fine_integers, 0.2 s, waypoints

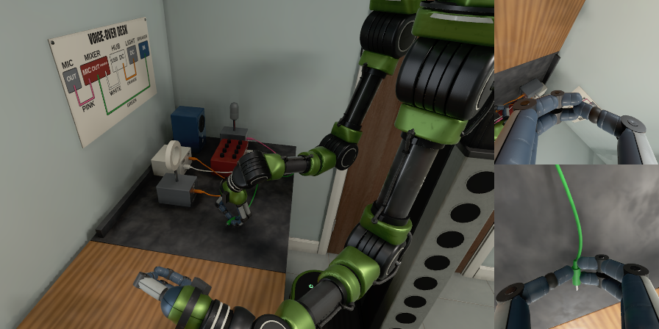R 475 79 26, 0 5 -100, -92 40 2, 5, tips 0 -12 128, 12 9 130, -12 10 131. L 541 449 226, 84 -51 -20, 46 46 75, 0, tips 0 4 129, 12 -2 130, -12 -3 130. Base. Camera 318 755 688, 14 -83 -54, -98 -18 2
47530,7930,2601,-17079,26020,585,529,0,-1249,12814,1151,938,13034,-1152,1041,13050,54077,44939,22603,11647,13484,2406,0,0,431,12884,1152,-220,12976,-1151,-342,13025,0,0,0

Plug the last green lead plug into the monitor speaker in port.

46576,12290,2877,-17060,25912,486,0,0,-918,12668,1152,734,12905,-1152,655,12864,54072,44935,22601,11650,13485,2403,0,0,276,12819,1152,-300,13009,-1151,-247,12911,-5,0,3
